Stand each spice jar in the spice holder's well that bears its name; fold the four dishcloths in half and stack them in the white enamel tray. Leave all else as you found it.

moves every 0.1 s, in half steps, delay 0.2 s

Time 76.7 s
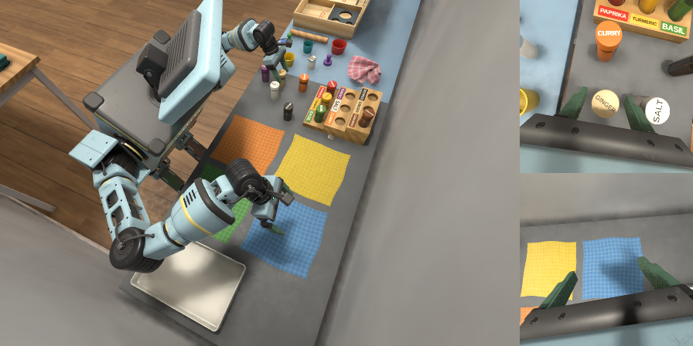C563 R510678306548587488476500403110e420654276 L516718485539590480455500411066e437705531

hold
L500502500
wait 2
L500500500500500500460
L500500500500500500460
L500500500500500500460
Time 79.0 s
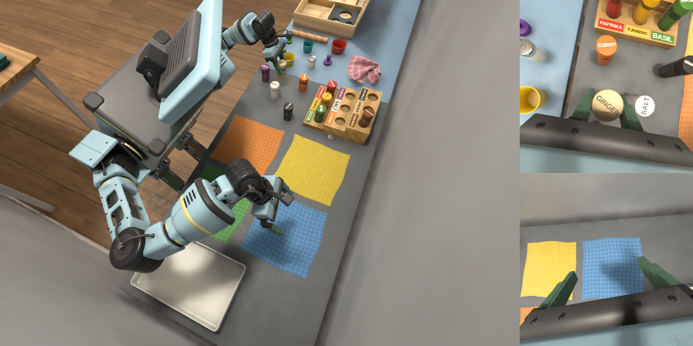C563 R511678306548587488476500403110e420654276 L516703485539590480455500411041e445698533

L543468472500496500500
L560484463500494500500
L568494459500494500500
L568498457500494498500
L568498453500494498500
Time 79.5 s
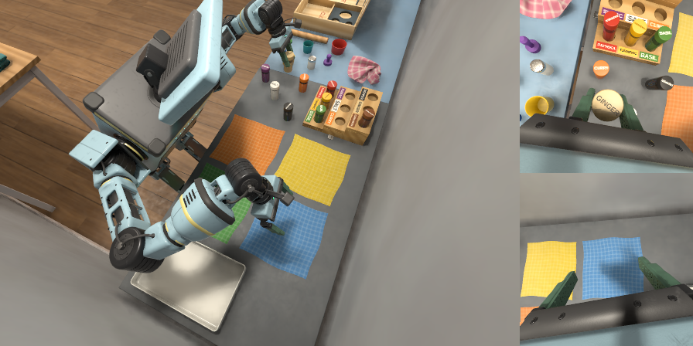C563 R510678306548587488476500403110e420654276 L524693479539590481457500410041e457688533

L568498453500494498500
L570498453500494498500
L568498455500494500500
L568498455500494500500
L568498455500494498500
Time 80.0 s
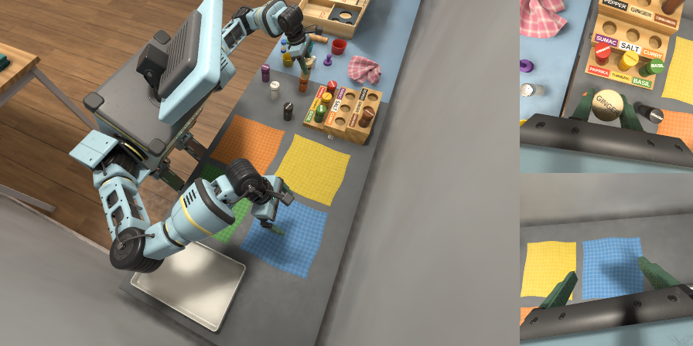C563 R510678306548587488476500403110e420654276 L545692466540590484463500407041e478673526

L570496455500494498500
L568496455500494498500
L568498455498492498500
L568498455498492498500
L566498455500494500500
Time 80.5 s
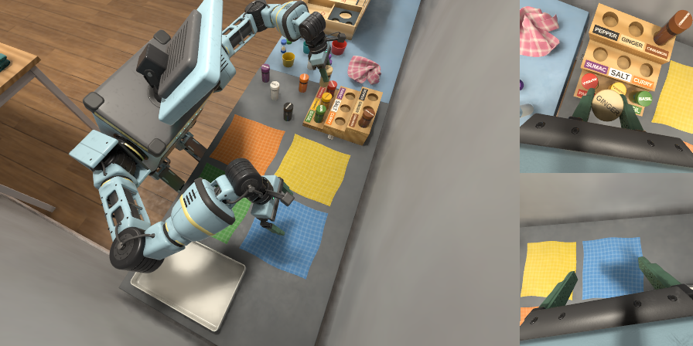C563 R510678306548587488476500403110e420654276 L563692454541590487469500405041e492662515

L566498455500494500500e547474440
L568498457500494498500e545482438
L568500457500494498500
L568498455500494498500
L570498455500494498500
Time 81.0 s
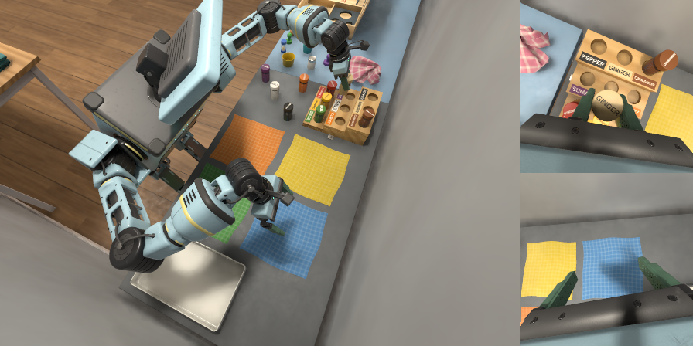C563 R510678306548587488476500403110e420653276 L582691441542590489475500403041e505655498

L570498455500494498500
L566500457500494498500
L556506465500496500500
L541514476500496498500
L523522489
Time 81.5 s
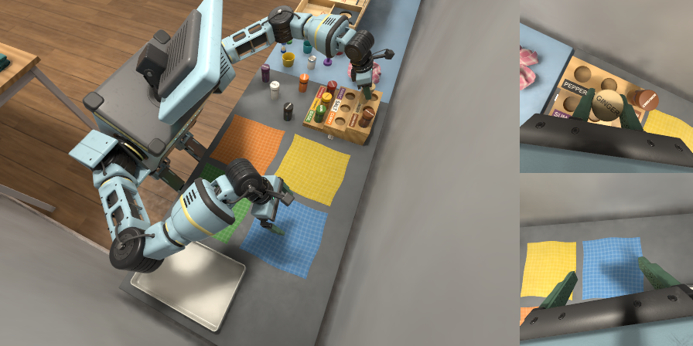C563 R511678306548587488476500403110e420653276 L600692429543590491480500402041e514652476

L510526498
L504518502500500500500
hold
hold
hold
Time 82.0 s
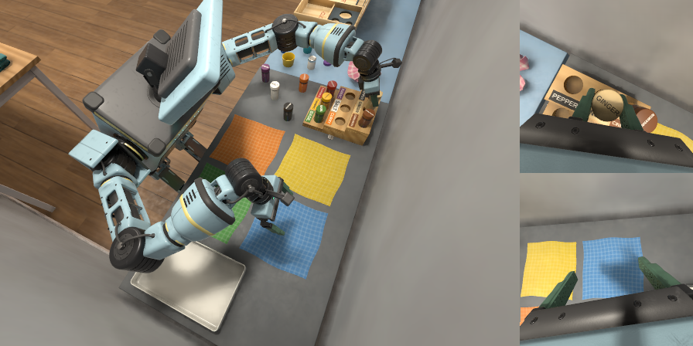C563 R511678306548587488476500403110e420653276 L604697427544590492481500402041e516654473

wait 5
L500500500
L500504500
L500508500
L500508500
L500508500
L500506500
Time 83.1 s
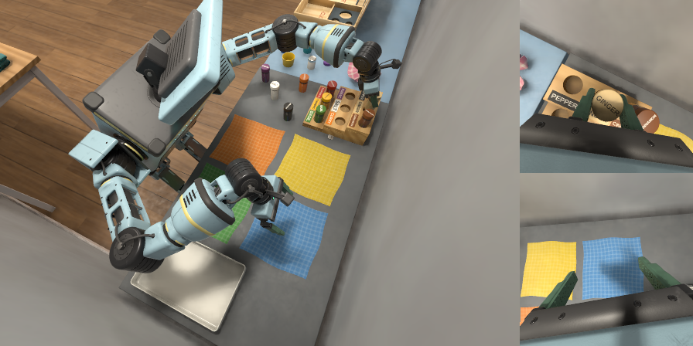C563 R511678306548587488476500403110e420653276 L604698427543590492481500402041e516654473

L498506500
L498504500
hold
L500502500
L500504500
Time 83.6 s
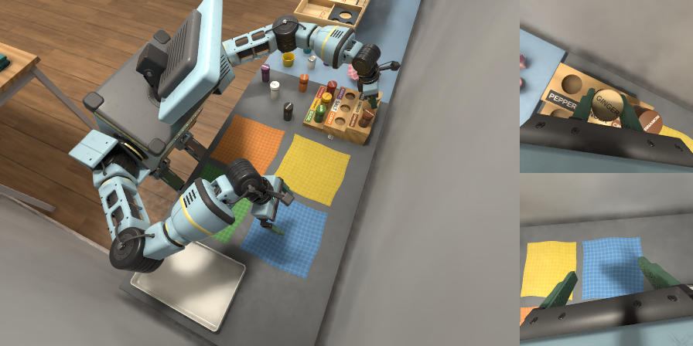C563 R510678306548587488476500403110e420653276 L604699427543590492481500402041e516655473

hold
L500502500
L500504500
L498506500
L498506500
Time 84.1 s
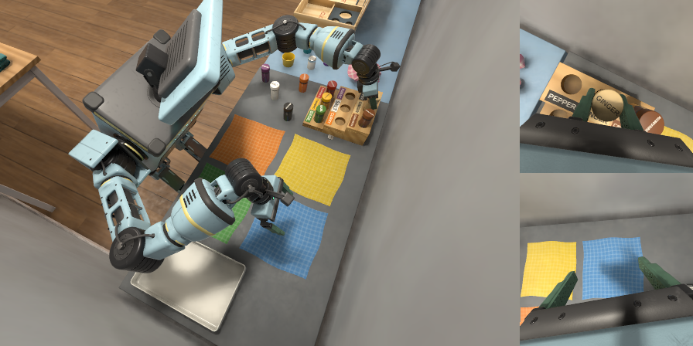C563 R510678306548587488476500403110e420653276 L604701427543590492481500402041e516655473

L500506500
L502506500
L500506500
L500504500
L500504500e502508500
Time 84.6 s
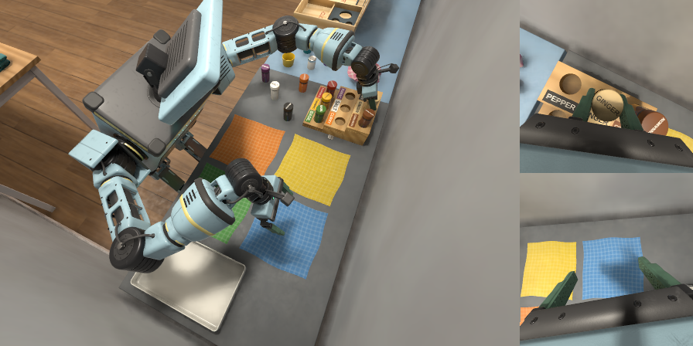C563 R511678306548587488476500403110e420653276 L604702427543590492481500402041e516656474

L500504500e502508500
Le500504502
L500500500
L498504500
hold
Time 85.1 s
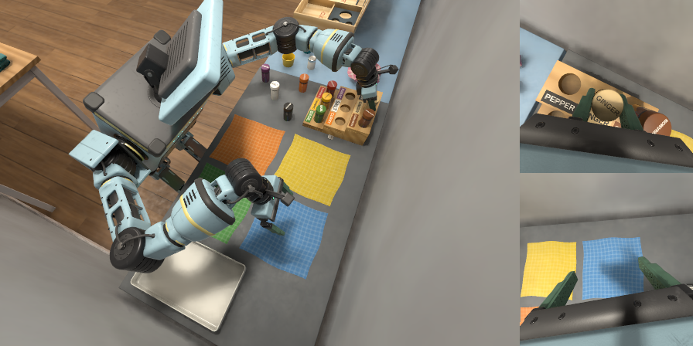C563 R511678306548587488476500403110e420654276 L604703427543590492481500402041e516657474

L500504500
hold
hold
L500500500
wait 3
L500500500500500500515
hold
hold
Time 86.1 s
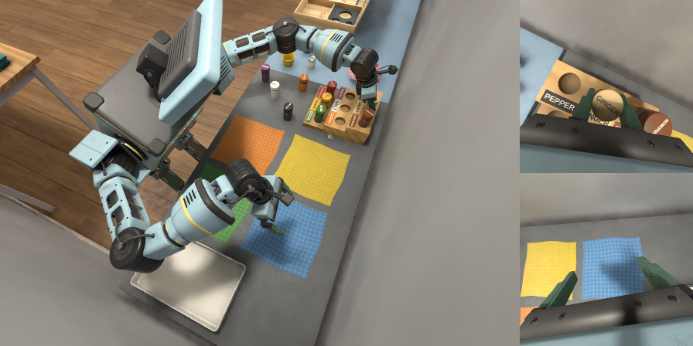C563 R510678306548587488476500403110e420654276 L604704427543590492481500402041e516657474

hold
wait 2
L500486500
L500468500
L494450500
L484444501
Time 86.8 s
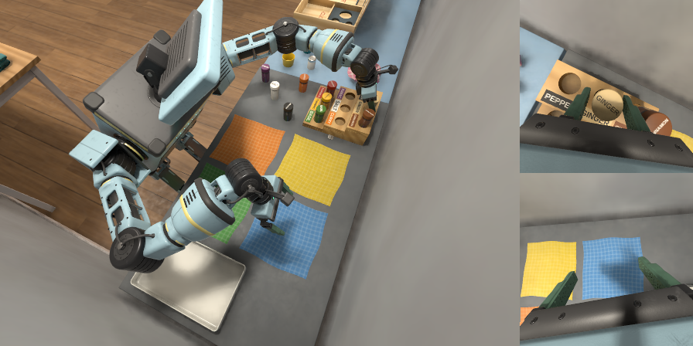C563 R511678306548587488476500403110e420654276 L604702427543590492481500402056e516656474

L462454504
L438468507500502500500
L424484508500506500500
L420494508500512500505
L418504508500520500500
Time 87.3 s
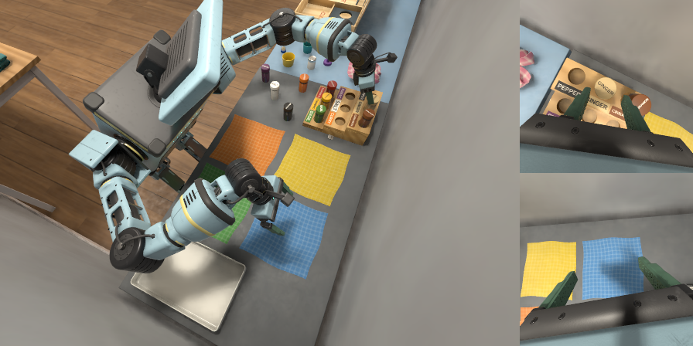C563 R511678306548587488476500403110e420654276 L594690428544589491480500402056e511651484

L416508506500524502500e471524567
L416512506500526502500e469524563
L418512506500526500500e467522558
L416510506498526500500
L416510506498524502504
